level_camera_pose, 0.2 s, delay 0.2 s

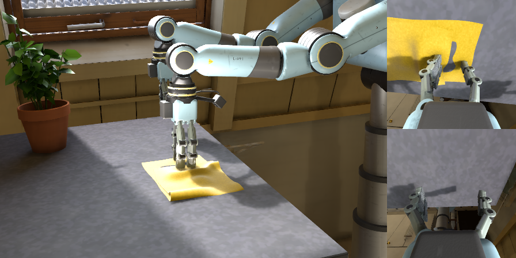R -87 322 1284, 0 100 0, -28 0 96, 104. L -45 369 1001, -6 100 -6, -35 3 93, 46. Camera 380, -1 28 96, 100 5 0
R478581571500600500472500596104 L489592500494600494465503593046

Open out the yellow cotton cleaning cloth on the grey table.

L490593497494600495465502594065
